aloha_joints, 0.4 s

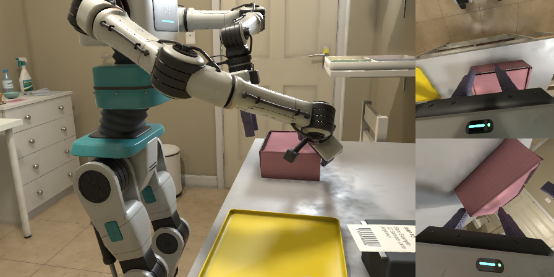R joints 62 31 -83 55 141 -57 -48, 561 -57 69, 2 87 -50, -65 39 65, 82. L joints 89 5 -100 102 77 -81 97, 391 -46 117, 17 0 -98, 3 100 0, 60. Torso joints 391. Base. Camera 508 -1043 361, -23 94 -26, 97 23 -4
[1.549, 0.093, -1.751, 1.773, 1.336, -1.415, 1.686, 0.47, 1.078, 0.542, -1.453, 0.963, 2.465, -0.998, -0.832, 0.64, 0.391, 0.000, 0.000, 0.000]

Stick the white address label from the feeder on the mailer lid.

[1.550, 0.107, -1.745, 1.765, 1.350, -1.415, 1.661, 0.47, 1.145, 0.669, -1.421, 1.019, 2.423, -1.098, -0.800, 0.64, 0.391, 0.000, 0.000, 0.000]
